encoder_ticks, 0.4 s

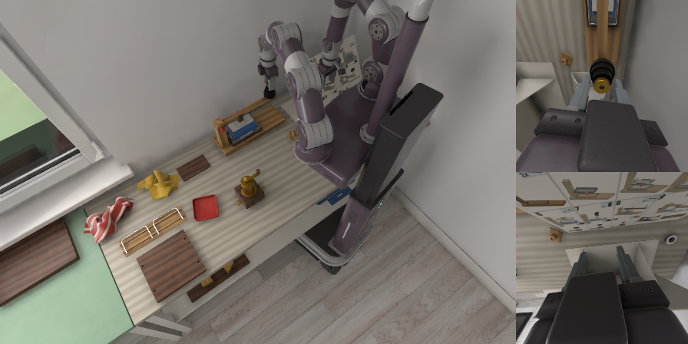R joints 8 10 39 123 1 8 -1, 302 -222 231, 0 0 -100, -13 -99 0, 52. L joints -28 41 22 73 -1 45 97, 482 -31 252, 0 2 -100, 93 -37 -1, 42. Torso joints 840. Base. Camera -304 738 1345, 39 -32 -86, -71 -70 -7
2137,2164,2488,3451,2056,2135,2038,52,1731,2514,2298,2873,2034,2559,3149,42,840,0,0,2048

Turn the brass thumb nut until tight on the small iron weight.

2137,2164,2488,3451,2056,2135,2038,52,1730,2515,2298,2871,2034,2561,3324,18,840,0,0,2048
